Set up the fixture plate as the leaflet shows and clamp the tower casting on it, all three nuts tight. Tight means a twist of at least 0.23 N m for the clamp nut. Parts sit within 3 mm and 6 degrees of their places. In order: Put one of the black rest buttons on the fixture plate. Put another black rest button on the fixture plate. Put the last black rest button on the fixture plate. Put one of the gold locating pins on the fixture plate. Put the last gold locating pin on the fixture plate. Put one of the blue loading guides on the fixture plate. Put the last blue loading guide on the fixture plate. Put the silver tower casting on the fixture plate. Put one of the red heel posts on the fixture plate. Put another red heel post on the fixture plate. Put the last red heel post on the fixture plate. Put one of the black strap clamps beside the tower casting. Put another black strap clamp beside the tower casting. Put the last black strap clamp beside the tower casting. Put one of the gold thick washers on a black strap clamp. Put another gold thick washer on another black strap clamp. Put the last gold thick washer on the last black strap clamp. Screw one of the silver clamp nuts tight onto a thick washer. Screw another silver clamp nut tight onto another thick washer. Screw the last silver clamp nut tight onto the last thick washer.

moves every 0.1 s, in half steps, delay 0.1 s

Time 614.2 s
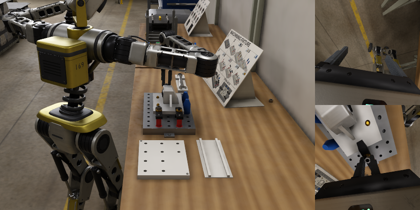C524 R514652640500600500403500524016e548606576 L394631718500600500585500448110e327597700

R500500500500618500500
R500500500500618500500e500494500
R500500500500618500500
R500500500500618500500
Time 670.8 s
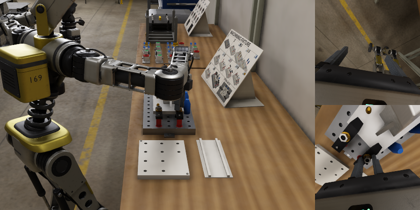C524 R526653580500600500537500593026e513601509 L398631685500600500570500429110e329596684

R500500500500382500500
R500498500500382500500
R500500500500388500500
R500500500500430500500
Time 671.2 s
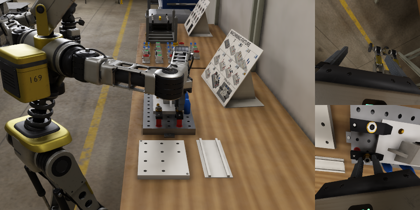C524 R526653580500600500453500589026e513600509 L398631685500600500570500429110e329596684

R500500500500474500474
hold
hold
hold
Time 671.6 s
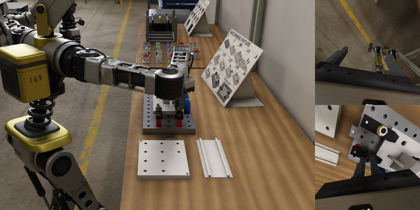C524 R526653580500600500436500577016e513600509 L398631685500600500570500429110e329596684

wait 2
R500500500500548500500
R500502500500598500500
R500502500500618500500e500496497
R500502500500618500500
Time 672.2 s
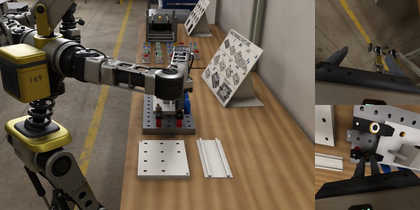C524 R526653580500600500466500594016e513601509 L398631685500600500570500429110e329596684

R500502500500618500500
R500502500500618500500
R500502500500618500500
R500502500500618500500
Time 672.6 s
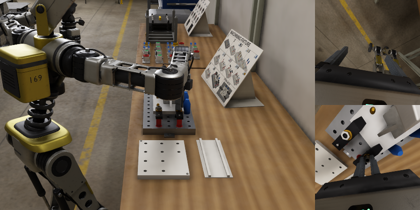C524 R526653580500600500550500587016e513600509 L398631685500600500570500429110e329596684

R500502500500618500500e501496502
R500502500500618500500
R500500500500618500500
R500500500500618500500
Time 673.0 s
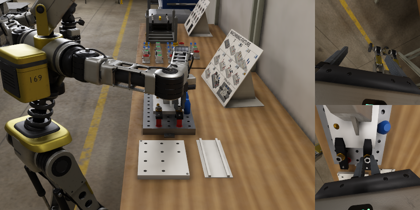C524 R526653580500600500598500518016e513600509 L398631685500600500570500429110e329596684

R500500500500618500500
R500500500500618500500
R500500500500618500500e501496502
R500500500500620500500
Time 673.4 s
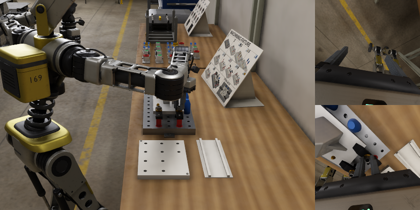C524 R526653580500600500577500436016e513601509 L398631685500600500570500429110e329596684

R500500500500620500500
R500500500500618500500
R500500500500618500500
R500500500500618500500e501496502
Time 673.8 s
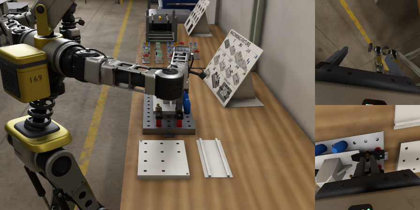C524 R526653580500600500500500400016e513601509 L398631685500600500570500429110e329596684

R500500500500618500500
R500500500500618500500
R500500500500618500500
R500500500500610500500
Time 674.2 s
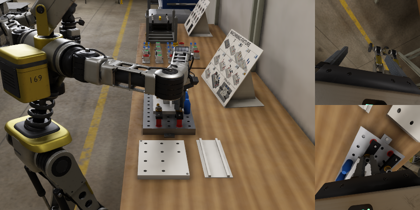C524 R526653580500600500423500436016e513600509 L398631685500600500570500429110e329597684

R500500500500570500500
R500500500500526500500
hold
hold
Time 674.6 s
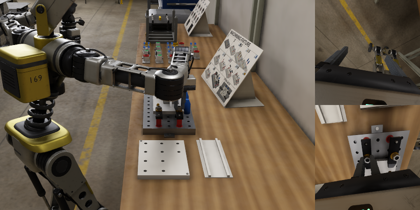C524 R526653580500600500401500483016e513601509 L398631685500600500570500429110e329597684

R500500500499500498514
R500500500499500498510
R500500500500500500500
hold
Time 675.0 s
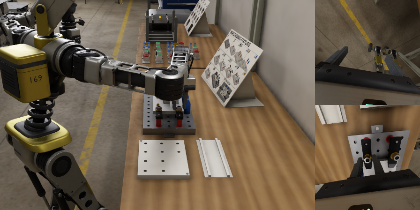C524 R526653580500600500401500483026e513601509 L398631685500600500570500429110e329597684

R500500500500492500500
R500500500500452500500
R500500500500408500500e501494502
R500500500500386500500
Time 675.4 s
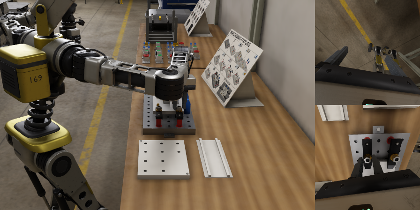C524 R526653580500600500405500469026e513601509 L398631685500600500570500429110e329597684

R500500500500382500500
R500502500500382500500
R500500500500382500500
R500500500500382500500
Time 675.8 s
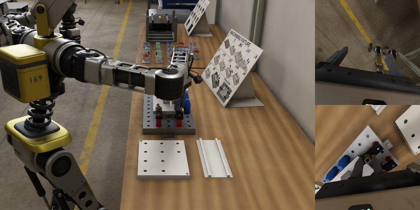C524 R526653580500600500460500408026e513601509 L398631685500600500570500429110e329597684

R500500500498382501500e503494503
R500500500498382501500
R500500500500382500500
R500500500500382500500
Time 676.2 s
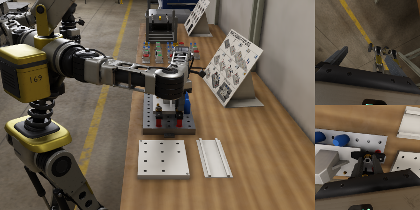C524 R526653580500600500545500411026e513600509 L398631685500600500570500429110e329597684

R500500500500382500500
R500500500500382500500
R500500500500382500500
R500500500500382500500e500494497
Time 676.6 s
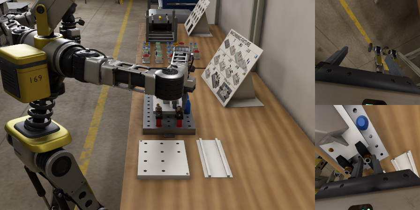C524 R526653580500600500597500477026e513601509 L398631685500600500570500429110e329597684

R500500500500382500500
R500500500500382500500
R500500500500380500500
R501500502500380500500
